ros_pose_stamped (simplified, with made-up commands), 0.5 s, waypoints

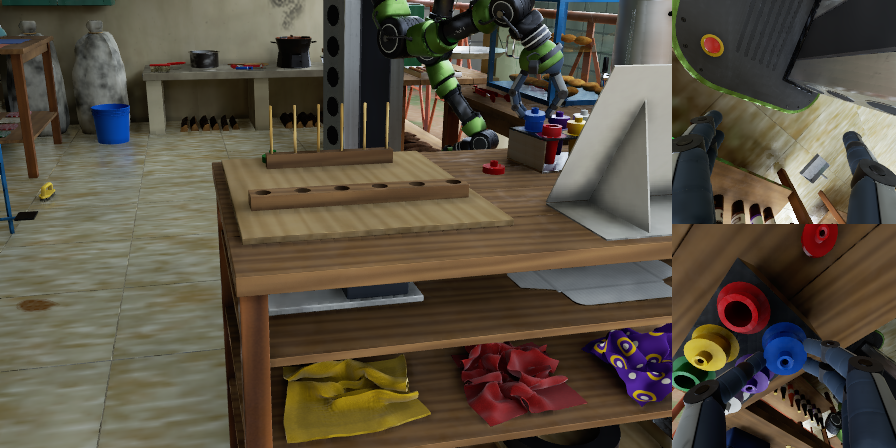R 687 -151 916, -8 10 -99, -85 -53 1, 37, tips 0 -27 145, 12 28 147, -12 26 147. L 37 206 525, -38 -14 -91, -86 -31 41, 126, tips 0 75 145, 12 -74 147, -12 -74 146. Base. Camera 1647 -1392 1179, -76 55 -33, 59 81 1
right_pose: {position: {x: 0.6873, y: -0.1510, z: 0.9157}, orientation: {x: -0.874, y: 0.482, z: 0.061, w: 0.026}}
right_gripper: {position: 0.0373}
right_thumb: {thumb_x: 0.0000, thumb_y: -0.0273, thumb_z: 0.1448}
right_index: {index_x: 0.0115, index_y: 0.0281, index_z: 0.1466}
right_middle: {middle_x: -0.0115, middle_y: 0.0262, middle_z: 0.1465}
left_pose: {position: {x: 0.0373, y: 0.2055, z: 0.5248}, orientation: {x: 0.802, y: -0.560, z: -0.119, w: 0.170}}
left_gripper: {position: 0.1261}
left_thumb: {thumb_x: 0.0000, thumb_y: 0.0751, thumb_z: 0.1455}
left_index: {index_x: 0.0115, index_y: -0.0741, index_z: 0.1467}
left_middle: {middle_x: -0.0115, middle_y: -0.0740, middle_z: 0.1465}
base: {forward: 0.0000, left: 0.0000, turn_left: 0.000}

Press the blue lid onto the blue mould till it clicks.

right_pose: {position: {x: 0.6837, y: -0.1455, z: 0.9069}, orientation: {x: -0.875, y: 0.483, z: 0.000, w: -0.005}}
right_gripper: {position: 0.0228}
right_thumb: {thumb_x: 0.0000, thumb_y: -0.0154, thumb_z: 0.1419}
right_index: {index_x: 0.0115, index_y: 0.0163, index_z: 0.1436}
right_middle: {middle_x: -0.0115, middle_y: 0.0165, middle_z: 0.1443}
left_pose: {position: {x: 0.0371, y: 0.2056, z: 0.5248}, orientation: {x: 0.802, y: -0.560, z: -0.119, w: 0.170}}
left_thumb: {thumb_x: 0.0000, thumb_y: 0.0752, thumb_z: 0.1454}
left_middle: {middle_x: -0.0115, middle_y: -0.0741, middle_z: 0.1464}
base: {forward: 0.0001, left: -0.0002, turn_left: 0.000}
